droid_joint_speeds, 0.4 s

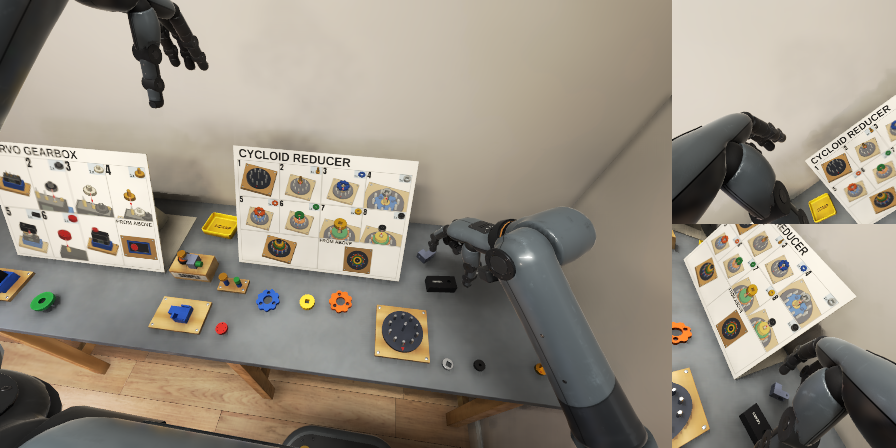R joints 1 29 -15 130 32 -82 2, 483 -176 158, 0 0 -100, 85 53 0, 55, tips 17 -4 124, 28 90 125, 6 44 75, -13 40 67. L joints 41 69 0 123 70 -105 42, 525 301 477, 0 0 -100, -100 0 0, 96, tips 17 13 122, 29 -106 123, 6 -107 125, -18 -107 121. Torso joints 720. Base. Camera 125 11 670, 63 9 -77, 14 -99 0

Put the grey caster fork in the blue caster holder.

[0.38, -0.11, -0.14, -0.87, 0.02, 0.44, -0.20, 0.68, 0.001, 0.041, -0.038, -0.002, -0.020, -0.030, 0.000, 0.000, 0.000, 0.000, 0.000, 0.000, -0.01, 0.00, 0.01, 0.01, 0.01, -0.01, 0.00, 0.00, 0.000, 0.000, 0.000, 0.000, 0.000, 0.000, 0.000, 0.000, 0.000, 0.000, 0.000, 0.000, 0.000, 0.000, 0.000, 0.000]
